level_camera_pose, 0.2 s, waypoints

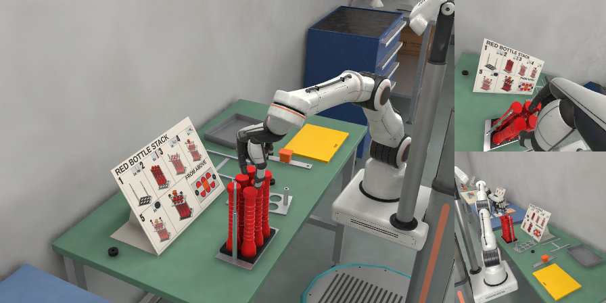R 63 758 1202, -2 100 1, -41 -2 91, 32, tips 21 29 176, 21 104 178, 9 62 105, -14 58 92, -31 56 84. Base. Camera 1052, 0 49 87, 100 0 0
R516689551498600501459498591032t500500500i500500500m500500500r500500500l500500500 B500500500

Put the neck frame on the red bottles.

R515690551r500500501 B494492500
